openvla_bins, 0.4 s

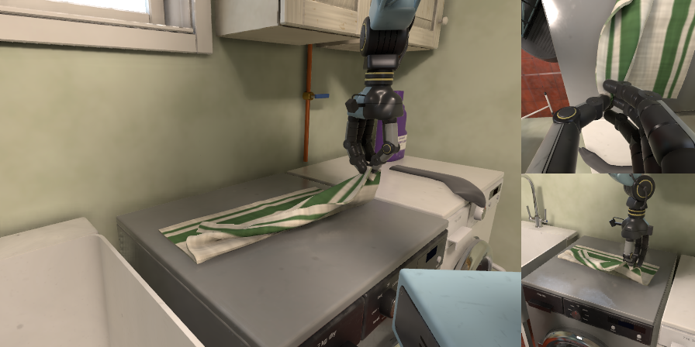R 261 -25 756, 0 96 27, -57 -22 79, 1, tips 0 -8 176, 30 0 176, 0 17 179, -30 3 177. Camera 326, 0 -96 -28

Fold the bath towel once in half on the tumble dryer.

93 110 190 130 206 151 0 128 128 128 128 128 128 128 128 128 128 128 128
